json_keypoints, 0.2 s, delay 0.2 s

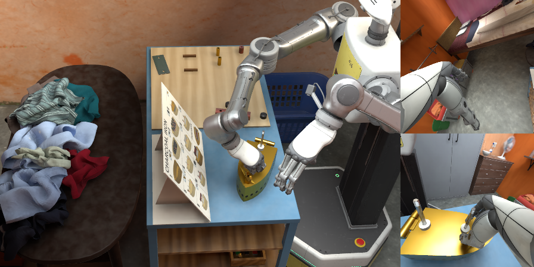R 475 257 95, -21 -27 -94, -75 67 -2, 18, tips 15 27 134, 16 75 135, 7 48 73, -11 44 66. L 460 603 467, 0 0 -100, -77 -64 0, 104, tips 9 10 133, 25 -112 135, 7 -113 135, -11 -113 131. Base. Camera 797 1433 1446, -8 -70 -71, -100 8 3
{"right": {"points": [500.8, 288.6, 208.2, 489.7, 243.8, 95.8, 461.2, 269.2, 94.9], "thumb": [14.7, 27.0, 133.7], "index": [16.2, 74.6, 135.2], "middle": [7.1, 48.0, 73.2], "ring": [-11.0, 44.4, 65.9]}, "left": {"points": [460.4, 602.8, 586.7, 412.4, 563.3, 466.9, 507.5, 642.4, 466.6], "thumb": [8.8, 9.9, 133.1], "index": [24.9, -112.5, 134.8], "middle": [6.5, -112.6, 135.3], "ring": [-11.3, -113.2, 131.3]}, "base": [0.0, 0.0, 0.000]}

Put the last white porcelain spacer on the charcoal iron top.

{"right": {"points": [501.6, 288.6, 235.4, 491.5, 242.9, 123.1, 461.1, 270.0, 122.2], "thumb": [14.8, 25.6, 133.7], "index": [16.2, 76.6, 135.2], "middle": [6.7, 48.3, 78.1], "ring": [-11.0, 43.5, 70.0]}, "left": {"points": [460.4, 602.7, 586.8, 412.4, 563.3, 466.9, 507.5, 642.3, 466.6]}, "base": [0.0, -0.1, 0.000]}
